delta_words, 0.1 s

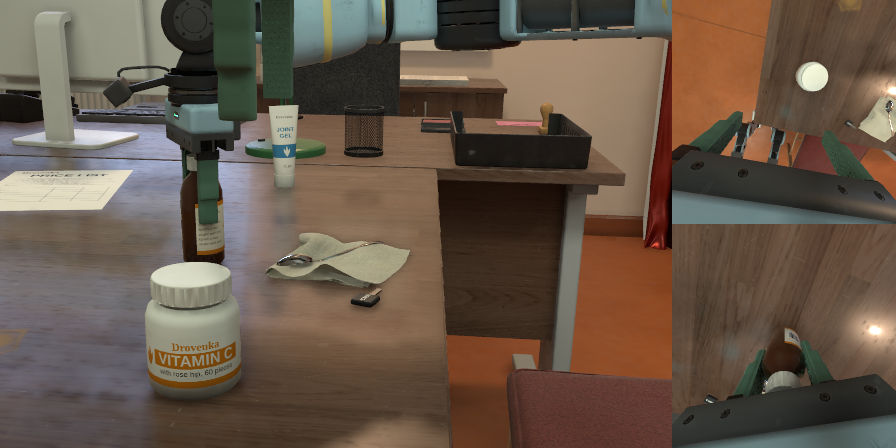R -154 216 858, -1 100 0, -44 0 90, 46. L -47 46 491, 0 100 0, 11 0 99, 110. Camera 283, 0 26 96, 100 -1 0

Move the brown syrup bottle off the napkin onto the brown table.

R down 3 open 29 L right 0
